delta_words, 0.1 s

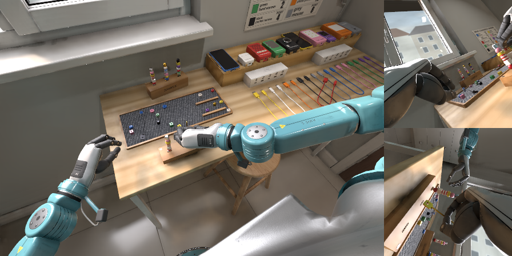R -20 442 329, -34 50 80, -94 -11 -33, 0, tips 18 39 106, 20 51 108, 6 44 64. L -223 468 280, 32 59 74, 0 79 -62, 2, tips 15 -38 124, 21 -55 125, 4 -56 125. Base. Camera 523, 0 80 60, 100 0 0

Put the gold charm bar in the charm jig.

R left 1 away 2t500503499i500498498m500500500 L close 1t500500500i500500500m500500500 B500500500
